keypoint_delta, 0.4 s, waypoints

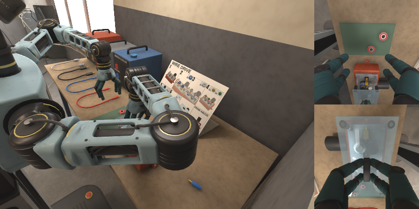R -55 474 513, 0 100 1, -76 1 -65, 7, tips 19 -11 130, 19 12 130, -19 12 130, -19 -12 131. L -217 455 706, 9 99 -11, 76 0 65, 74, tips 18 45 131, 19 -45 131, -19 -46 131, -19 45 131. Base. Camera 1456, 3 58 81, 100 -6 0

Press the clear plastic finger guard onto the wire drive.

R501506504495499495506499504t500526485i500459467m500465476r500533481 L500500500500500500500500500t500500500i500500500m500500500r500500500 B500500500
